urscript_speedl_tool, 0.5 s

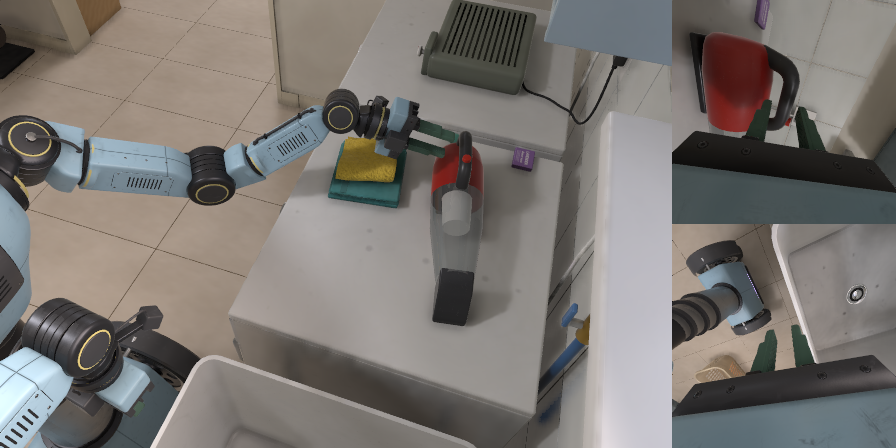R -289 745 255, 0 100 0, 89 0 -46, 22. L 214 713 747, 95 26 -15, 25 -97 -4, 35. Camera 858, 1 79 61, 100 -1 0

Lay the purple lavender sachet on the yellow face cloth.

speedl(in_tool([0.000, 0.000, 0.000, 0.00, 0.00, 0.00]), a=5) # right
rq_move(204) # right
speedl(in_tool([-0.001, 0.009, 0.059, 0.01, -0.01, 0.00]), a=5) # left
rq_move(175) # left
